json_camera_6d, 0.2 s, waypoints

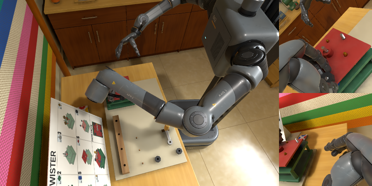R -65 -219 994, 11 99 7, -99 12 -7, 96, tips 17 -13 122, 29 106 123, 6 107 125, -18 107 121. L -138 14 840, -2 55 84, -2 84 -55, 22, tips 22 -27 123, 25 -66 125, 6 -64 124, -14 -43 56. Base. Camera 827, 2 -55 -84
{"right": {"position": [-0.065, -0.219, 0.994], "rotation": [0.075, 0.060, -0.995, -0.991, 0.116, -0.068], "gripper": 0.096, "thumb": [0.017, -0.013, 0.122], "index": [0.029, 0.106, 0.123], "middle": [0.006, 0.107, 0.125], "ring": [-0.018, 0.107, 0.121]}, "left": {"position": [-0.138, 0.014, 0.840], "rotation": [1.000, 0.029, 0.002, -0.023, 0.837, -0.547], "gripper": 0.022, "thumb": [0.022, -0.027, 0.123], "index": [0.025, -0.066, 0.125], "middle": [0.006, -0.064, 0.124], "ring": [-0.014, -0.043, 0.056]}, "base": [0.000, 0.000, 0.000]}

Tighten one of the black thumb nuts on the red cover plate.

{"right": {"position": [-0.066, -0.219, 0.994], "rotation": [0.075, 0.060, -0.995, -0.991, 0.117, -0.067], "gripper": 0.096, "thumb": [0.017, -0.013, 0.122], "index": [0.029, 0.106, 0.124], "middle": [0.006, 0.107, 0.125], "ring": [-0.018, 0.107, 0.121]}, "left": {"position": [-0.139, 0.015, 0.840], "rotation": [0.999, 0.032, 0.001, -0.026, 0.836, -0.548], "gripper": 0.031, "thumb": [0.018, -0.021, 0.123], "index": [0.026, -0.072, 0.125], "middle": [0.006, -0.071, 0.124], "ring": [-0.014, -0.042, 0.060]}, "base": [0.000, 0.000, 0.000]}
